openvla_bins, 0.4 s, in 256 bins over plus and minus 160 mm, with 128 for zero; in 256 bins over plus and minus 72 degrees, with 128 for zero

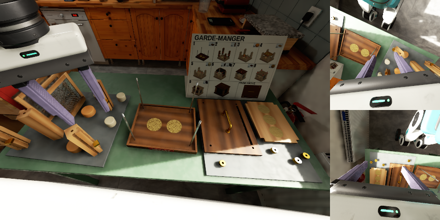R 421 64 206, 0 61 80, -99 -8 6, 128. L -182 5 289, 1 61 79, -88 38 -28, 68. Base. Head 6 53. Camera 496, 0 -61 -80

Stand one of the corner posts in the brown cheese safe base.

128 128 128 128 128 128 255 79 143 147 128 119 116 124 128 128 128 128 128
